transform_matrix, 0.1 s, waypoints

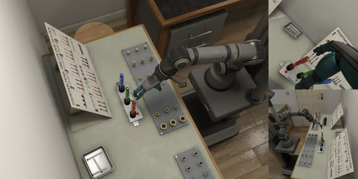R 504 55 1080, 1 0 -100, 100 -1 1, 81, tips 13 -10 103, 18 89 104, 3 90 105. Base. Camera 776 476 2148, -19 -39 -90, -92 38 3
matrix: 0.010 1.000 0.007 0.504 1.000 -0.010 0.000 0.055 0.000 0.007 -1.000 1.080; gripper: 0.081; thumb: 0.013 -0.010 0.103; index: 0.018 0.089 0.104; middle: 0.003 0.090 0.105
base: 0.000 0.000 0.000

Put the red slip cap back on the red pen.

matrix: 0.009 1.000 0.009 0.439 1.000 -0.009 0.015 0.066 0.015 0.009 -1.000 1.095; thumb: 0.013 -0.010 0.104
base: 0.000 0.001 0.001
